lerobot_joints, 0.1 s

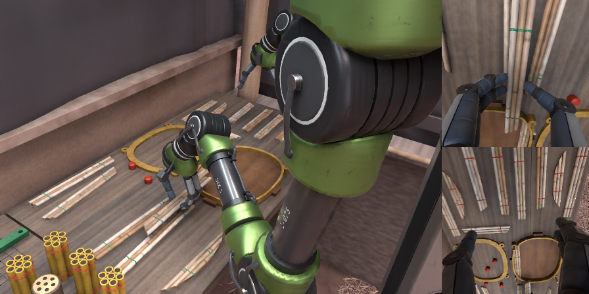R joints 49 15 118 27 -100 149, 418 -540 164, 0 0 -100, -99 10 0, 126, tips 0 -75 146, 12 74 147, -12 74 147. L joints -43 4 110 -23 -79 -147, 441 -58 47, 2 0 -100, 99 -13 2, 26, tips 0 23 145, 12 -21 147, -12 -21 146. Torso joints 597. Base. Camera 52 601 675, 34 -78 -53, -90 -43 5
{"right_j1.pos": 49.4, "right_j2.pos": 14.5, "right_j3.pos": 117.9, "right_j4.pos": 26.7, "right_j5.pos": -100.1, "right_j6.pos": 148.9, "right_grip.pos": 100, "right_thumb_x.pos": 0.0, "right_thumb_y.pos": -74.9, "right_thumb_z.pos": 145.6, "right_index_x.pos": 11.5, "right_index_y.pos": 73.6, "right_index_z.pos": 146.7, "right_middle_x.pos": -11.5, "right_middle_y.pos": 73.6, "right_middle_z.pos": 146.7, "left_j1.pos": -43.5, "left_j2.pos": 3.7, "left_j3.pos": 109.7, "left_j4.pos": -23.5, "left_j5.pos": -79.0, "left_j6.pos": -146.9, "left_grip.pos": 21, "left_thumb_x.pos": 0.0, "left_thumb_y.pos": 22.5, "left_thumb_z.pos": 145.0, "left_index_x.pos": 11.5, "left_index_y.pos": -20.9, "left_index_z.pos": 146.5, "left_middle_x.pos": -11.5, "left_middle_y.pos": -20.7, "left_middle_z.pos": 146.4, "t1.pos": 597.3, "forward.pos": 0.0, "left.pos": 0.0, "turn_left.pos": 0.0}

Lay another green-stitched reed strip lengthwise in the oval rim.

{"right_j1.pos": 49.5, "right_j2.pos": 14.5, "right_j3.pos": 117.9, "right_j4.pos": 26.8, "right_j5.pos": -100.1, "right_j6.pos": 148.9, "right_grip.pos": 100, "right_thumb_x.pos": 0.0, "right_thumb_y.pos": -74.8, "right_thumb_z.pos": 145.6, "right_index_x.pos": 11.5, "right_index_y.pos": 73.6, "right_index_z.pos": 146.8, "right_middle_x.pos": -11.5, "right_middle_y.pos": 73.6, "right_middle_z.pos": 146.8, "left_j1.pos": -45.7, "left_j2.pos": 4.9, "left_j3.pos": 108.1, "left_j4.pos": -25.0, "left_j5.pos": -78.7, "left_j6.pos": -145.0, "left_grip.pos": 9, "left_thumb_x.pos": 0.0, "left_thumb_y.pos": 20.2, "left_thumb_z.pos": 144.3, "left_index_x.pos": 11.5, "left_index_y.pos": -19.2, "left_index_z.pos": 145.4, "left_middle_x.pos": -11.5, "left_middle_y.pos": -18.0, "left_middle_z.pos": 145.6, "t1.pos": 597.3, "forward.pos": 0.1, "left.pos": 0.1, "turn_left.pos": 0.0}
